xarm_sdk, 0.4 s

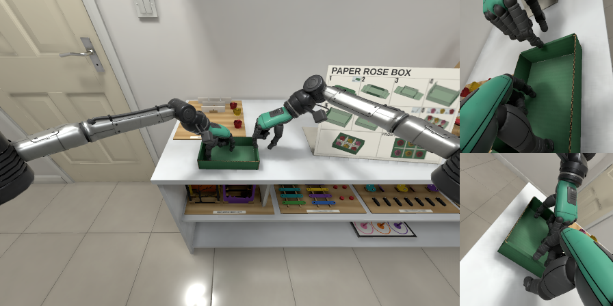R 635 -111 836, 0 9 -100, 1 100 9, 18, tips 15 23 125, 15 70 125, 6 43 74, -10 40 66, -22 40 59. L 641 35 796, 5 2 -100, -55 83 -1, 52, tips 13 0 124, 15 -92 125, 7 -43 71, -10 -40 64, -21 -40 57. Base. Head 0 27. Camera 201 0 1192, 74 0 -67, 0 -100 0
right.set_servo_cartesian([635.1, -110.8, 835.8, 174.8, 0.2, 179.3])
right.set_gripper_position(160)
right.move_thumb(14.8, 23.5, 124.5)
right.move_index(15.4, 70.0, 125.4)
right.move_middle(6.0, 43.2, 73.6)
right.move_ring(-9.8, 40.5, 66.2)
right.move_little(-21.7, 39.6, 59.0)
left.set_servo_cartesian([641.0, 34.8, 795.5, -179.5, 2.8, -146.3])
left.set_gripper_position(463)
left.move_thumb(13.3, -0.3, 123.9)
left.move_index(14.9, -91.8, 125.4)
left.move_middle(6.5, -43.4, 71.4)
left.move_ring(-9.9, -40.2, 63.7)
left.move_little(-21.4, -39.6, 57.4)
base.move(0.0, 0.0, 0.0)
head.move(0.3, 27.5)

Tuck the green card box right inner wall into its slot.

right.set_servo_cartesian([635.5, -110.1, 828.0, 174.9, 0.1, 179.3])
right.set_gripper_position(156)
right.move_thumb(14.6, 23.6, 124.5)
right.move_index(14.6, 70.1, 125.3)
right.move_middle(5.7, 43.3, 74.0)
right.move_ring(-9.8, 40.5, 66.3)
right.move_little(-21.8, 39.5, 59.1)
left.set_servo_cartesian([637.3, 56.9, 850.1, -178.8, 2.6, -146.3])
left.set_gripper_position(454)
left.move_thumb(15.4, -2.1, 124.6)
left.move_middle(6.5, -43.4, 74.4)
left.move_ring(-9.9, -40.2, 65.7)
left.move_little(-21.4, -39.6, 59.4)
head.move(0.2, 27.3)
